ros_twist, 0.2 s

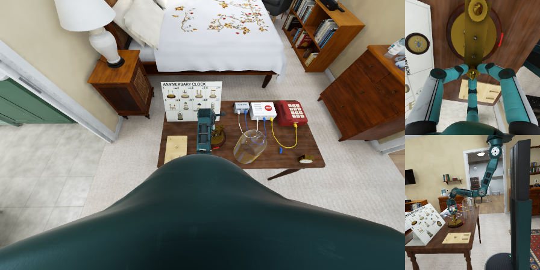R 543 -60 158, 1 0 -100, -94 33 -1, 23, tips 0 -19 153, 17 10 153, -17 10 152. Base. Head -3 62. Camera 94 -4 917, 46 -2 -89, -5 -100 0

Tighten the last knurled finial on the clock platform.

twist: {linear: {x: -0.001, y: -0.001, z: -0.001}, angular: {x: 0.01, y: 0.03, z: -1.00}}
gripper: {position: 0.008}
thumb: {thumb_x: 0.000, thumb_y: 0.009, thumb_z: 0.000}
index: {index_x: 0.004, index_y: 0.002, index_z: -0.003}
middle: {middle_x: -0.001, middle_y: 0.000, middle_z: -0.004}
cmd_vel: {linear: {x: 0.000, y: 0.000}, angular: {z: 0.00}}
head: {pan: 0.00, tilt: 0.00}
